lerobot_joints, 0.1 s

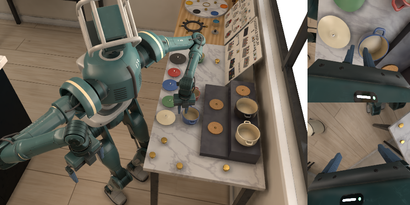R joints 41 92 -7 126 -67 116 -140, 275 -381 350, 0 0 -100, 0 100 0, 110. L joints 48 69 -75 138 62 -84 21, 274 242 72, 0 0 -100, 74 67 0, 26. Torso joints 424. Base. Camera 737 -598 1216, -41 52 -75, 78 63 1
{"right_j1.pos": 41.3, "right_j2.pos": 91.7, "right_j3.pos": -7.1, "right_j4.pos": 125.7, "right_j5.pos": -67.3, "right_j6.pos": 116.3, "right_j7.pos": -139.7, "right_grip.pos": 100, "left_j1.pos": 48.2, "left_j2.pos": 69.5, "left_j3.pos": -75.3, "left_j4.pos": 138.5, "left_j5.pos": 62.1, "left_j6.pos": -84.2, "left_j7.pos": 20.6, "left_grip.pos": 24, "t1.pos": 424.4, "forward.pos": 0.0, "left.pos": 0.0, "turn_left.pos": 0.0}

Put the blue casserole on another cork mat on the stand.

{"right_j1.pos": 41.3, "right_j2.pos": 91.5, "right_j3.pos": -7.0, "right_j4.pos": 125.6, "right_j5.pos": -67.3, "right_j6.pos": 116.5, "right_j7.pos": -139.6, "right_grip.pos": 100, "left_j1.pos": 47.6, "left_j2.pos": 69.3, "left_j3.pos": -75.6, "left_j4.pos": 138.0, "left_j5.pos": 61.2, "left_j6.pos": -83.6, "left_j7.pos": 20.5, "left_grip.pos": 24, "t1.pos": 424.4, "forward.pos": 0.0, "left.pos": -0.2, "turn_left.pos": 0.0}
